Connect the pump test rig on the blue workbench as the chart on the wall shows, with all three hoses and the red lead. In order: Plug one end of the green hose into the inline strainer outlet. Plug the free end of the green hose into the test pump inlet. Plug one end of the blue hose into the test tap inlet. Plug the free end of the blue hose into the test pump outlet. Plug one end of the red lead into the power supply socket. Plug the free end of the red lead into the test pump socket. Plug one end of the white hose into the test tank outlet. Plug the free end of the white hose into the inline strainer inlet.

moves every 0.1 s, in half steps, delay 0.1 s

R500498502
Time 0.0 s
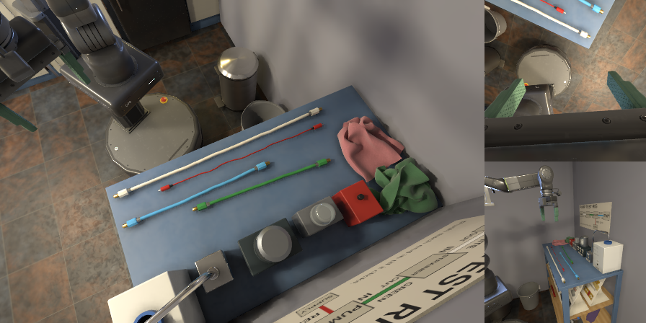C568 R422597316500600500442500418110e393543403

B504503499
B513509496
B526517492
R508502502 B537525489
B544530487
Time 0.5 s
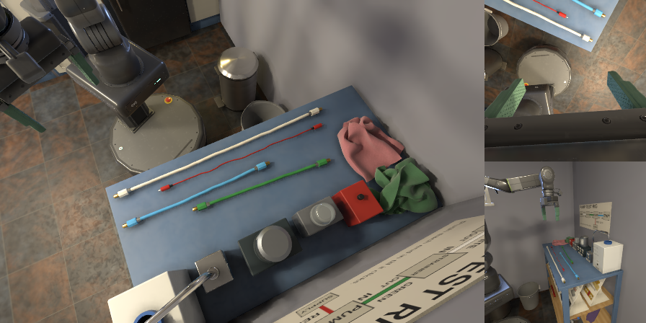C568 R431597314500600500440500420110e404543403

B547532486
B547531486
B542527488
B533522491
B522515494
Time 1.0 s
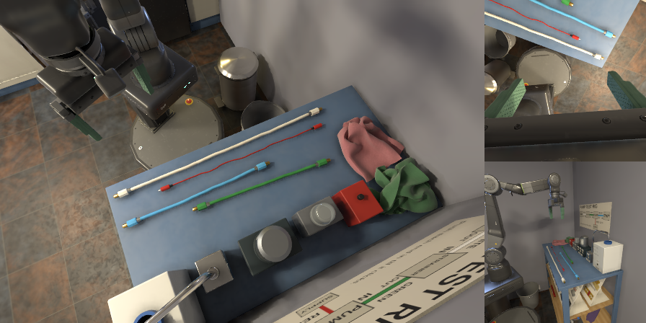C568 R455597310500600500437500423110e431543400

hold
hold
hold
hold
hold
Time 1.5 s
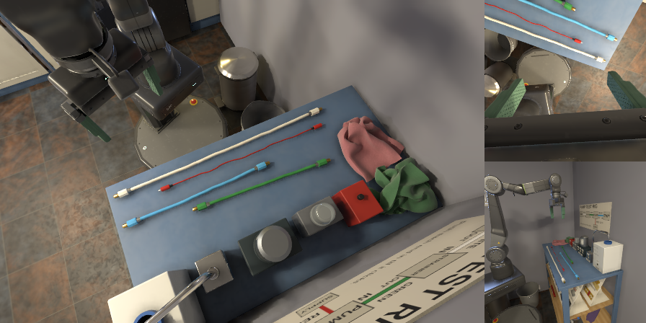C568 R456597310500600500436500423110e433543399

hold
hold
R500500502
R500506502e500508500
R500520502e500520500
R500534502e500534500
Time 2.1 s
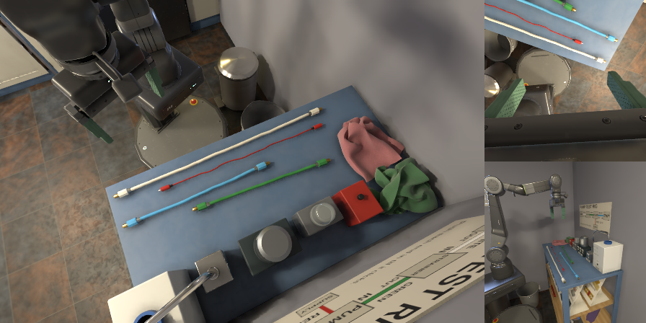C568 R456599310500600500436500423110e433545399

R500544502e500540500
R500550502e500542500
R500546502e500542500
R500544502e500542500
R502540502e500542500
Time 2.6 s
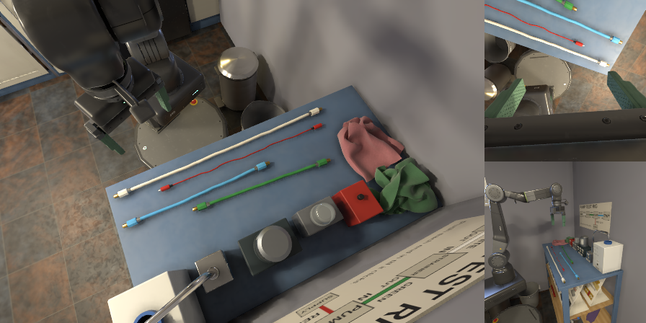C568 R456611310500600500436500423110e433554399

R502538502e500542500
R500540502e500542500
R500540502e500542500
R500540502e500542500
R500538502e500542500
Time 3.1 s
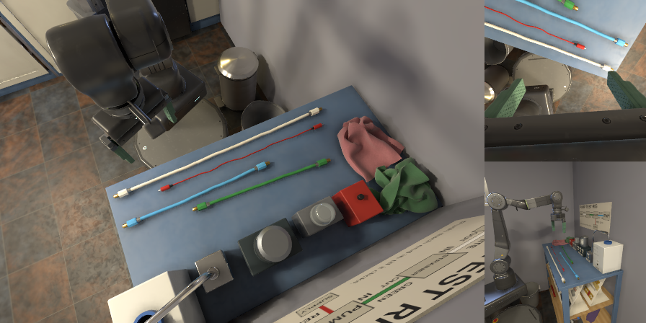C568 R456623310500600500436500423110e433567400

R500534502e500542500
R500522502e500534500
hold
hold
hold
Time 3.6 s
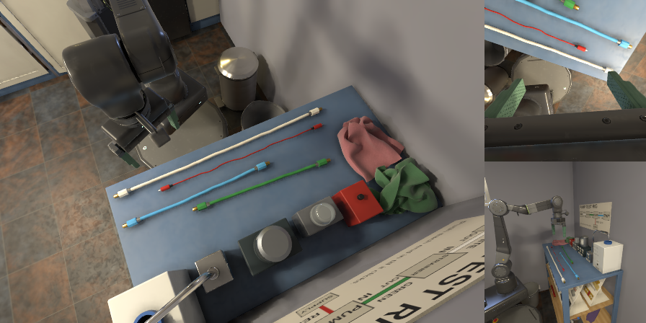C568 R456628310500600500436500423110e433574400

hold
hold
R514504503498496500460
R529510506498492498460
R554520508497486495460
R576528508495480493500
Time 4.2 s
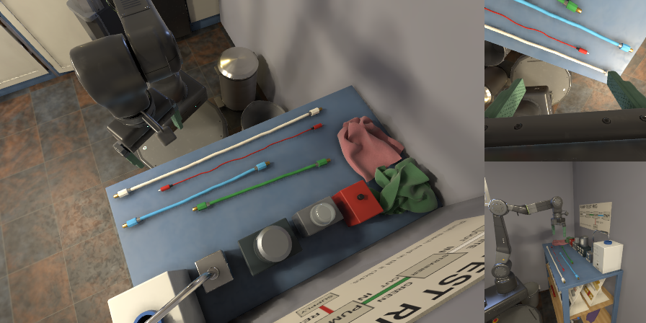C568 R461630311501600500440500420110e434574400

R594536510494476490460
R602540512494474490460
R606542513494474489466
R607542515494474489500
R605542517496472489500
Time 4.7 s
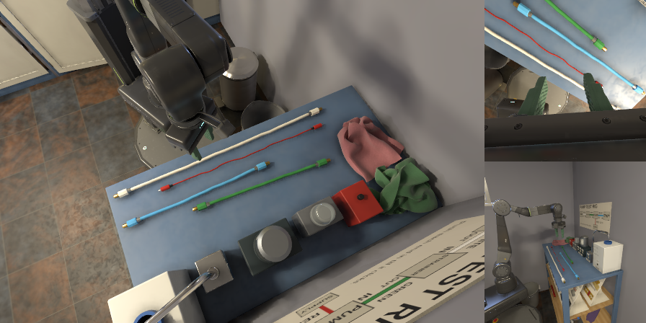C568 R487640313510599496459500409036e440575398

R604540519496472489500
R601538514497474487500
R600538510497474487500
R603538508497472487500
R604540512499472487500
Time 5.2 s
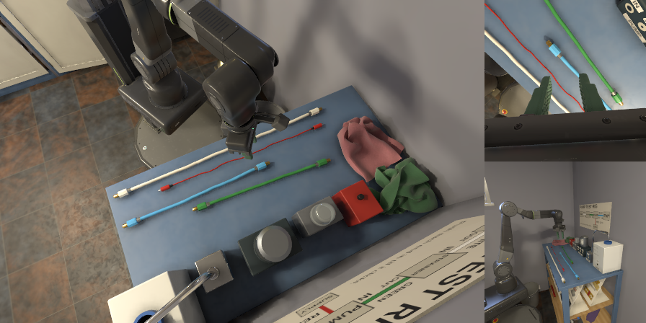C568 R515651317521598497484500401036e451578393

R603536516499474487500
R601532518499474487500
R602530520501472486500
R602534518501472486500
R601544516501474488500
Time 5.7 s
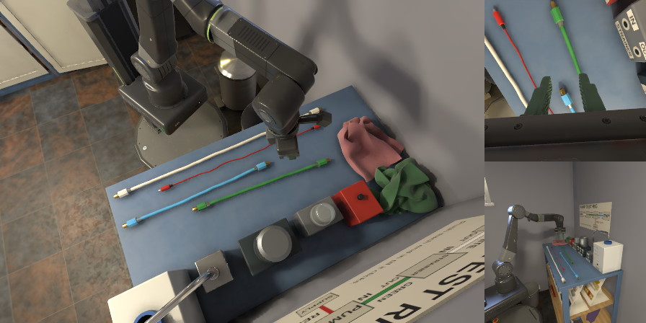C568 R540660321530595503507501400036e462583388

R595552515501474488500
R581560512503474488500
R566560508503476488500
R546548504502484490500
R528530502501490494500
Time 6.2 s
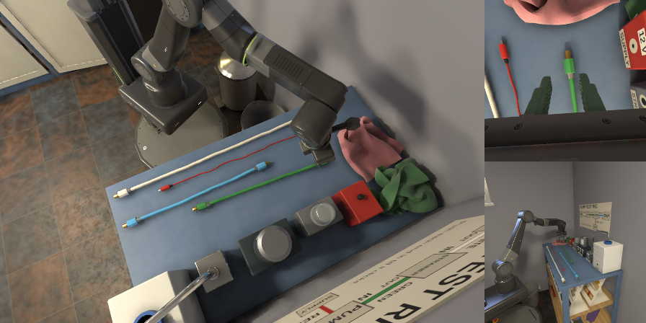C568 R565676325538591513532500405036e480595379

R512512503
hold
hold
R498498500
hold
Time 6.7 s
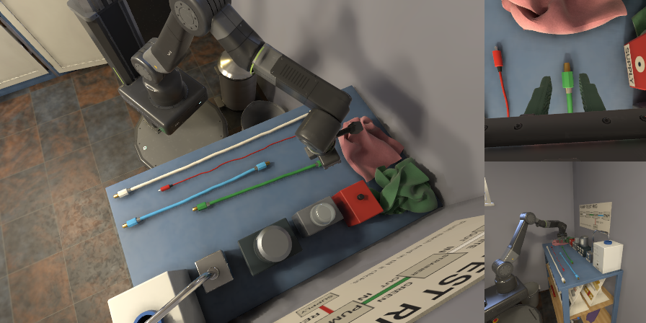C568 R568679325539591515535500406036e481596379

hold
hold
R496498501
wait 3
R500512500
R500530498
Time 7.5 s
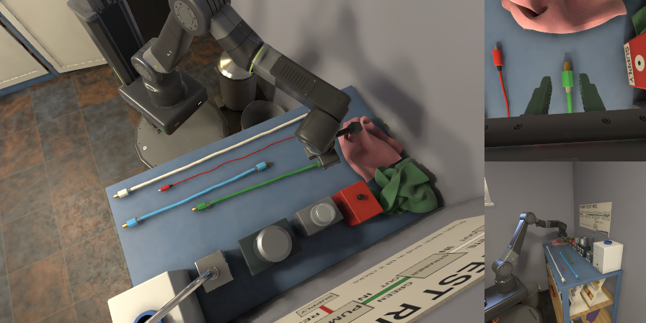C568 R568679325539591515535500406036e481596379

R501552496
R501562496
R501552496
R498534498
R498516500
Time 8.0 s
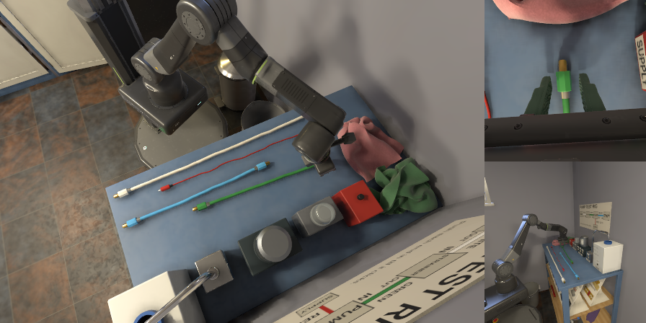C568 R568693324539591515535500406036e485600375

hold
R498498502
hold
R498498502500500500464
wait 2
R500498500
hold
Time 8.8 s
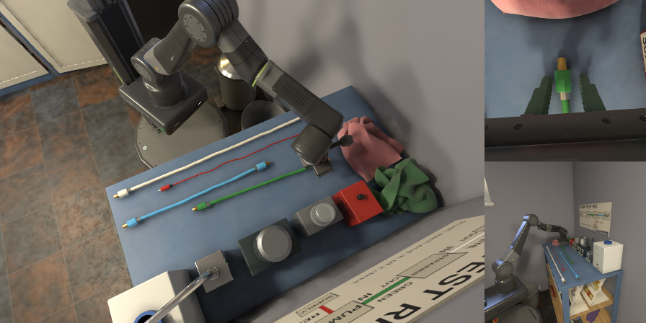C568 R568694324539591515535500406033e485600375

hold
R498496502
R498486502500502500500
R498472502500506500500
R495462497500518500500
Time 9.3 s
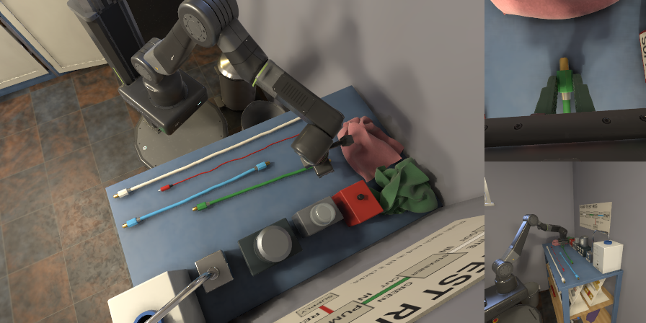C568 R568693324539591515534501406020e485600375

R490458492500530500500
R487458487500536500500
R483458484498536500500
R481464484498538500500
R480472481500538500500
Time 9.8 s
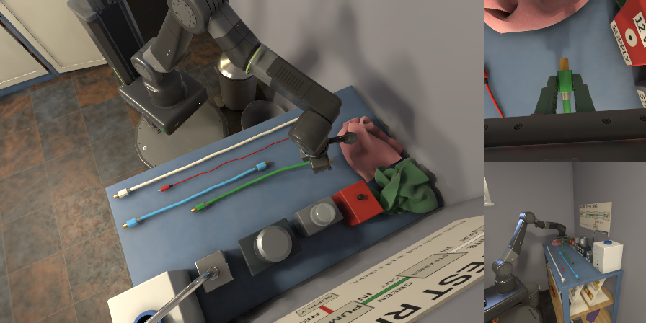C568 R565681321542591502505500400020e478593381

R476482478500538500500
R471490475500538500500
R467496474500536500500
R465500472500536500500
R465500472500538500500
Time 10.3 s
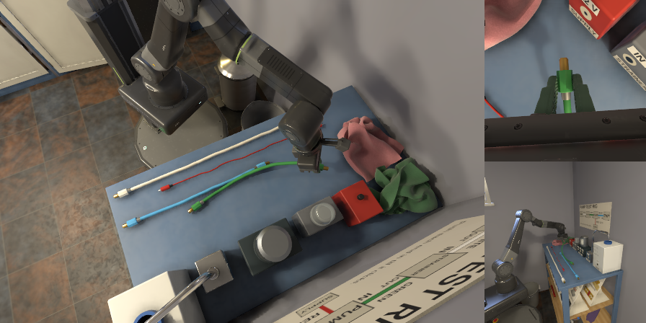C568 R558678314540591488470501405020e474590383

R465498474500538502500
R463496471500538502500
R464498470500538500500
R461498471498538500500
R463500473498538500500
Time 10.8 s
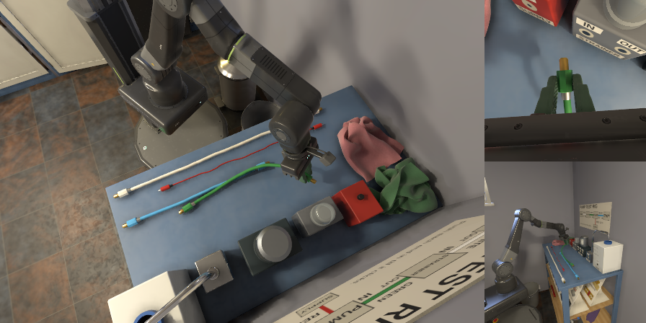C568 R549678306533591475439501421020e471588383

R467500472500536500500
R472506469500536502500
R479518465500538502500
R487528464500536500500
R494528472500526500500
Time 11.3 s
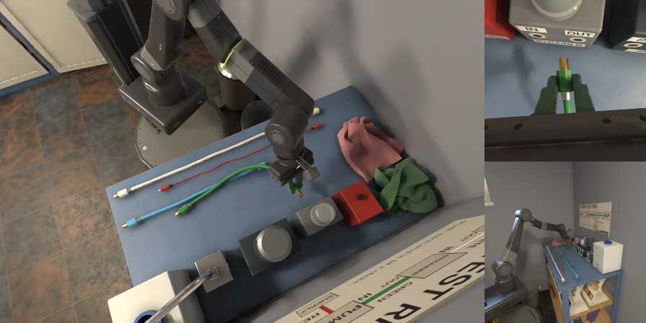C568 R542680298523591466417500444020e472589381

R498518483500518500500
R499508494
hold
hold
hold
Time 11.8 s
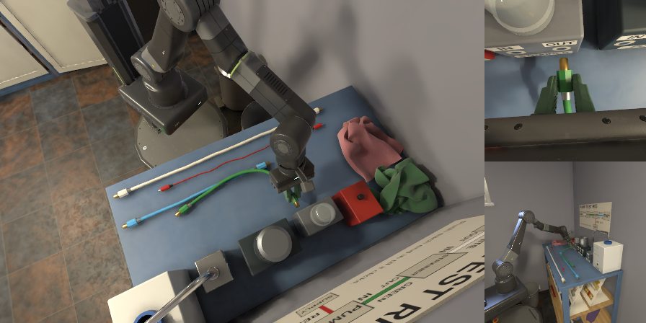C568 R541685294518591463410500457020e476593378

hold
hold
hold
hold
hold
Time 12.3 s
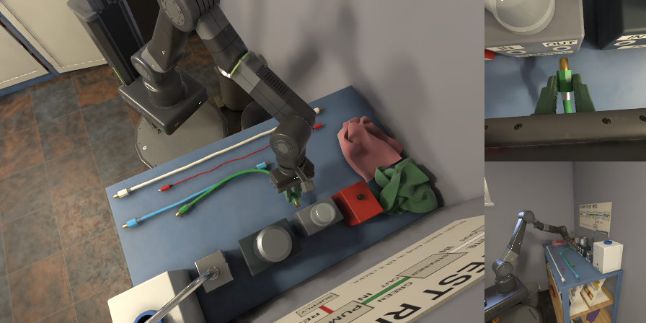C568 R541685294518591463410500457020e476593378

hold
R504498493
R508498483
R511500480
R510500482
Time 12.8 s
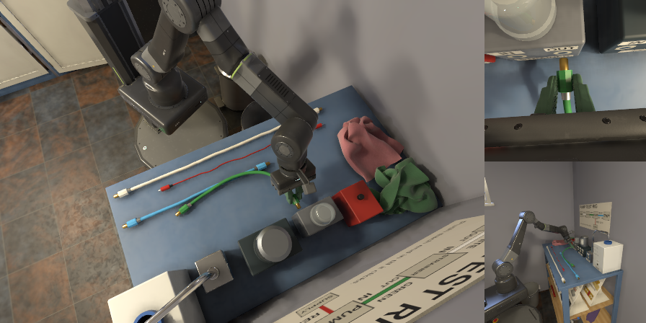C568 R543685291518591463410500457020e477594376

R510500484
R510500482
R511500480
R511500480
R510500482498498498500
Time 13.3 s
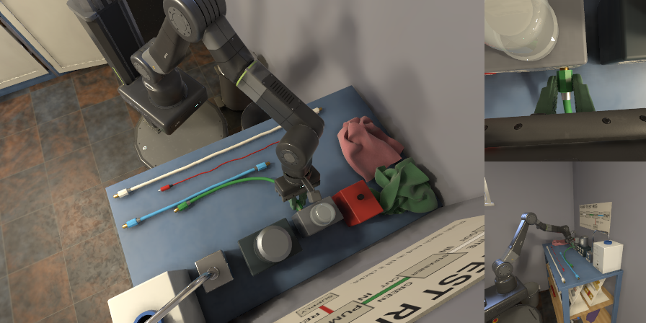C568 R545685288517592464410500457020e479597373

R509500488
R506500491
R505502497
R502502500
R502502502
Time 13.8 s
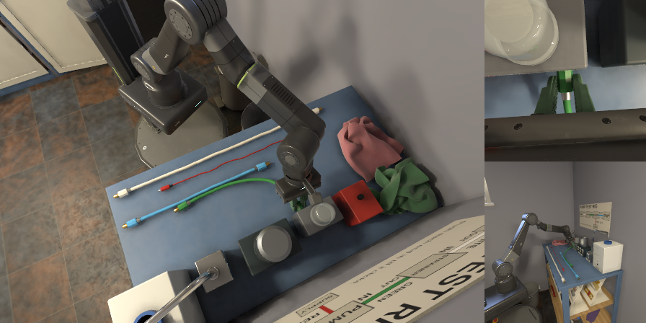C568 R545685288517592464410500456020e479597373

R502502502
hold
hold
R502502502500500500516
hold
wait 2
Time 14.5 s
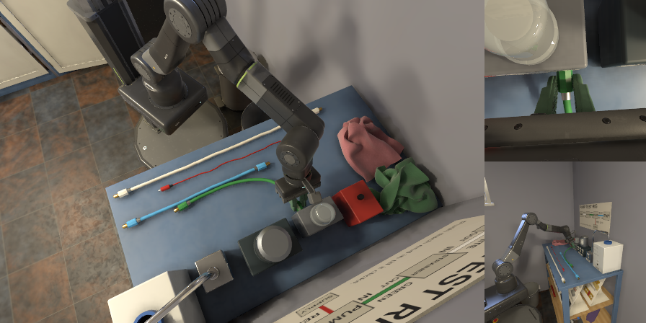C568 R545686288518591463410500457033e479597374

hold
hold
R495490505
R494478511
R487462520500508500500
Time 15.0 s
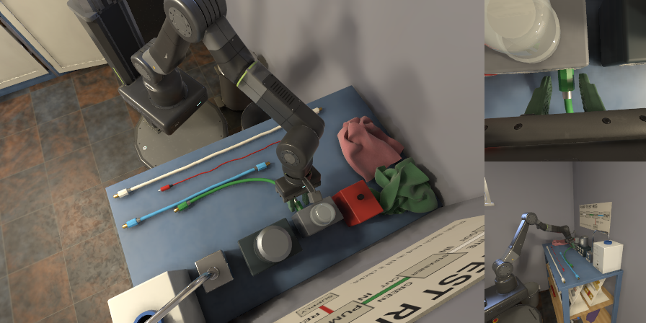C568 R544684289518591463410500456036e478596375

R479448532500520500500
R464448535498530500500
R443462526498536500500
R428480511500538500500
R419492497500538500500
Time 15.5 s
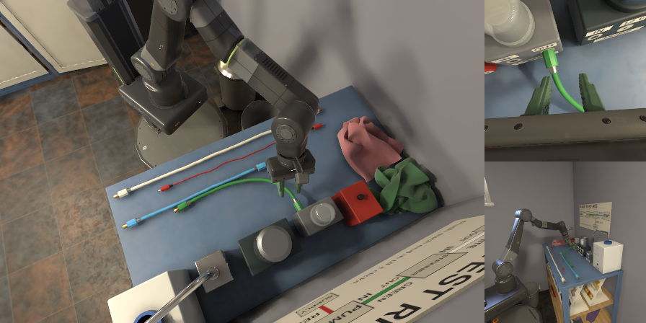C568 R533673295507591459402500482036e470588383

R416498492500538500500
R415498494500538500500
R415496494500538500500
R415496494500538500500
R413498493500538502500
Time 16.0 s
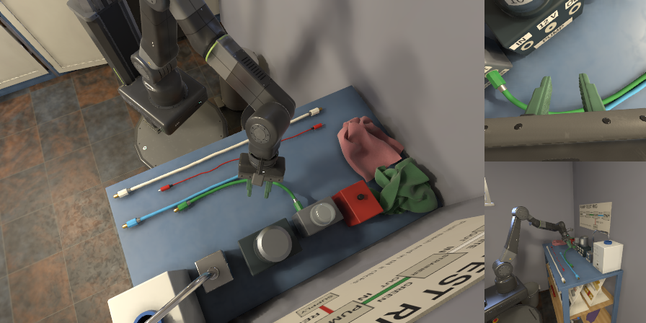C568 R510673293493591459402501518036e462584383

R413498493500538502500
R415498494500538500500
R416498498500538500500
R416500500500538502500
R414502500500538502500
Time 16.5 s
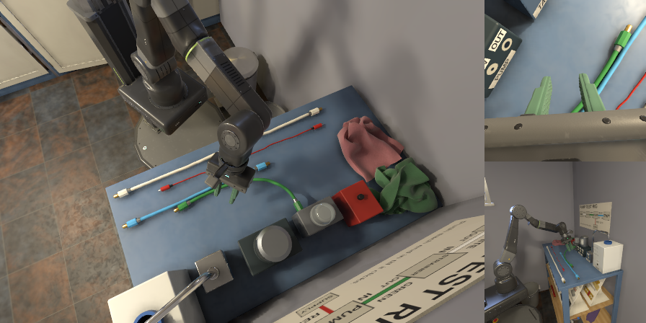C568 R487673291479591464414500552036e456582383

R415506498500538500500
R417508496500538500500
R421514497500536502500
R425522496500536502500
R439524497500530500500
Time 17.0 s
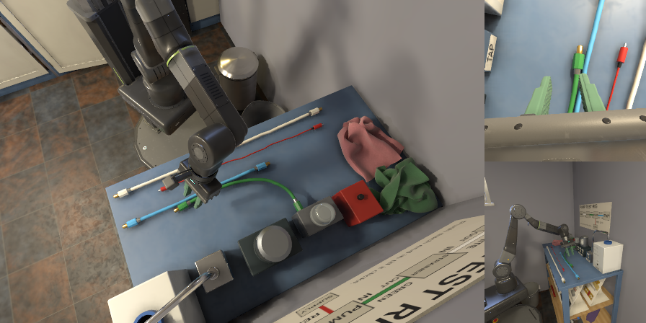C568 R465677290467591474437500578036e451582379

R457518499500522500500
R477508501500512502500
R491502502
hold
R500498502
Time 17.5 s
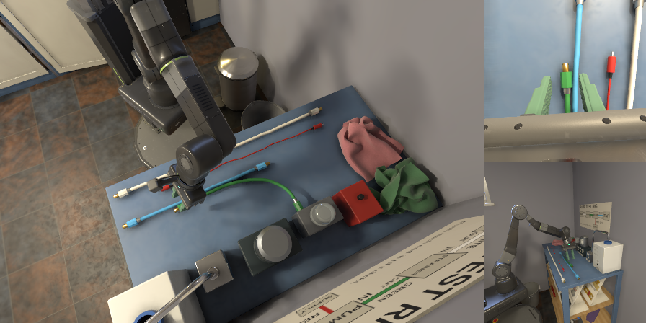C568 R459680289464591477446500584036e450583377

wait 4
R502498502
hold
hold
hold
R499512504500502500493
R499528504500504500500
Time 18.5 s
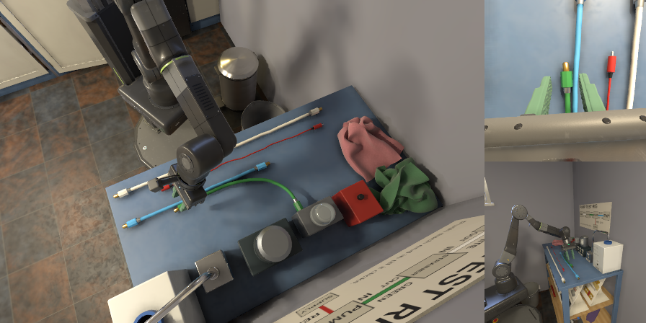C568 R460680289464591477446500584036e450583377

R500544502
R500550502498502500500
R503536495
R507516485500502498500
R510506482
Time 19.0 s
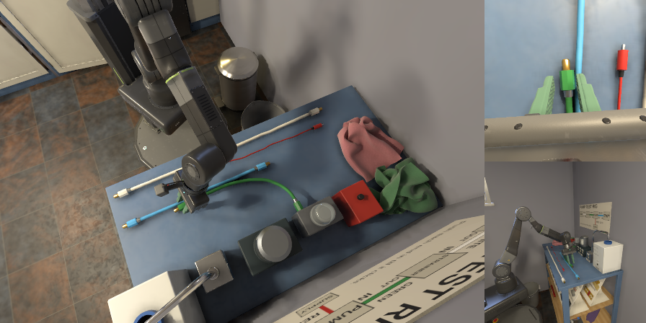C568 R460690288464591478448500586029e454586371

R511506486500500500500
R506512493
R500518498
R498512502
hold
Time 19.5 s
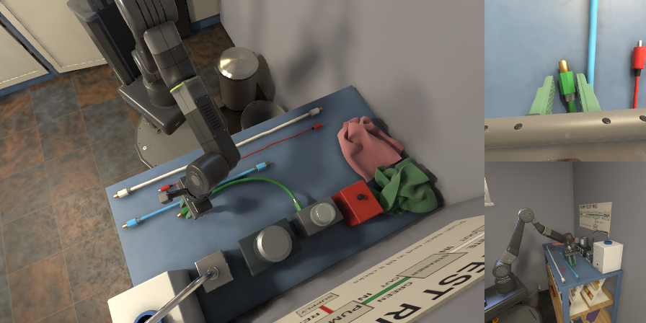C568 R462694285464591478448500586029e456588368

hold
hold
R500498502500500500471
hold
hold
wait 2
